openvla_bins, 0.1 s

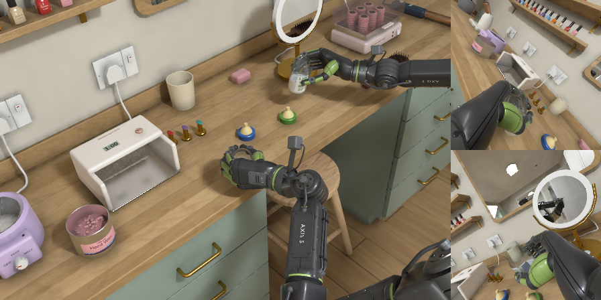R 200 -207 1272, -91 42 1, -37 -81 46, 43, tips 15 15 124, 20 73 125, 3 73 125, -13 71 121, -28 69 109. L 31 -1 1130, -21 -46 87, 97 -19 13, 6, tips 17 -36 121, 20 -53 121, 4 -61 123, -12 -72 121, -29 -72 109. Camera 820, -8 -76 -65

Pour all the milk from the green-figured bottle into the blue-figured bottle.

122 130 126 137 123 124 75 128 128 128 128 128 128 128 128 128 128 128 128 128 128 128 142 120 136 129 135 136 0 128 128 128 128 128 128 128 128 128 128 128 128 128 128 128
